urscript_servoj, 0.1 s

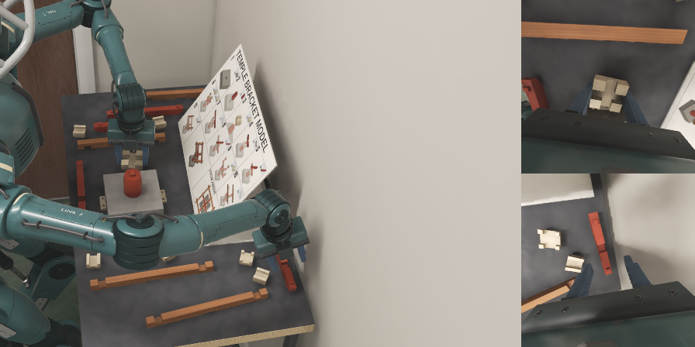R joints 96 33 -114 58 -82 59 -66, 661 -285 907, 31 1 -95, 95 2 31, 56. L joints 85 37 -101 118 -100 80 -19, 366 112 866, 0 0 -100, 98 -19 0, 52. Torso joints 380. Base. Camera 233 -1152 2200, 24 64 -73, 96 -24 11
servoj([1.6756, 0.5704, -1.9839, 1.0177, -1.4343, 1.0295, -1.1436]) # right
rq_move(125) # right
servoj([1.4867, 0.6502, -1.7544, 2.0680, -1.7439, 1.4009, -0.3257]) # left
rq_move(135) # left
set_torso([0.380])
set_base([0.000, 0.000, 0.0000])

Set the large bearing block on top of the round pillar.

servoj([1.5356, 0.6542, -1.7482, 2.0850, -1.6948, 1.4150, -0.3214]) # left
rq_move(158) # left
